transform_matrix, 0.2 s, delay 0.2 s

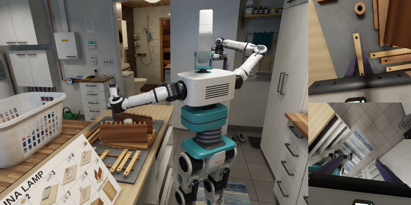R 350 -369 319, 0 0 -100, 0 -100 0, 128. L 478 476 30, 0 0 -100, -78 63 0, 20. Base. Camera -895 761 647, 86 -38 -33, -42 -91 -3
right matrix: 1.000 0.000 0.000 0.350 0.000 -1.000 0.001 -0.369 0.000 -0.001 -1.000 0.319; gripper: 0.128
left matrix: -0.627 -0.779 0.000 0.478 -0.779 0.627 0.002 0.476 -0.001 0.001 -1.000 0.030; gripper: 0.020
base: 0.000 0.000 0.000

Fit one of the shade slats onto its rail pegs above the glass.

left matrix: -0.634 -0.773 0.000 0.476 -0.773 0.634 0.002 0.474 -0.001 0.001 -1.000 0.045; gripper: 0.010
